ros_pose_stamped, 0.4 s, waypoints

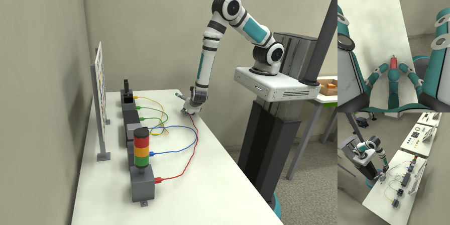R 412 -130 20, -9 -70 -71, -51 64 -57, 96, tips 0 -125 122, 111 -36 130, 13 18 146, 12 -17 93, -22 -7 146. Base. Camera 838 958 597, -23 -86 -46, -97 24 5
pose: {position: {x: 0.4119, y: -0.1300, z: 0.0202}, orientation: {x: 0.229, y: -0.895, z: 0.356, w: 0.139}}
gripper: {position: 0.0962}
thumb: {thumb_x: 0.0000, thumb_y: -0.1253, thumb_z: 0.1221}
index: {index_x: 0.1115, index_y: -0.0365, index_z: 0.1297}
middle: {middle_x: 0.0126, middle_y: 0.0181, middle_z: 0.1464}
ring: {ring_x: 0.0121, ring_y: -0.0171, ring_z: 0.0930}
little: {little_x: -0.0216, little_y: -0.0067, little_z: 0.1462}
base: {forward: 0.0000, left: 0.0000, turn_left: 0.000}

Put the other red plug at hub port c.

pose: {position: {x: 0.4121, y: -0.1298, z: 0.0204}, orientation: {x: 0.229, y: -0.895, z: 0.356, w: 0.139}}
gripper: {position: 0.0928}
index: {index_x: 0.1117, index_y: -0.0366, index_z: 0.1295}
middle: {middle_x: 0.0096, middle_y: 0.0131, middle_z: 0.1464}
ring: {ring_x: 0.0118, ring_y: -0.0166, ring_z: 0.0935}
little: {little_x: -0.0156, little_y: -0.0047, little_z: 0.1461}
base: {forward: -0.0002, left: 0.0000, turn_left: 0.000}
